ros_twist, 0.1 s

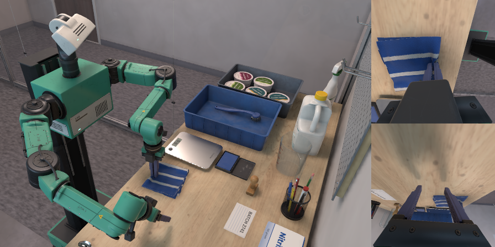R 567 -178 939, 3 57 -82, -100 5 0, 60. L 433 -10 915, 0 0 -100, -99 -17 0, 5. Camera 936 -700 1807, -38 71 -60, 87 49 3

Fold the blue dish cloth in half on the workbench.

right_twist: {linear: {x: 0.000, y: 0.000, z: 0.000}, angular: {x: 0.00, y: 0.00, z: 0.00}}
right_gripper: {position: 0.060}
left_twist: {linear: {x: 0.040, y: 0.011, z: 0.112}, angular: {x: 0.00, y: 0.00, z: 0.00}}
left_gripper: {position: 0.000}
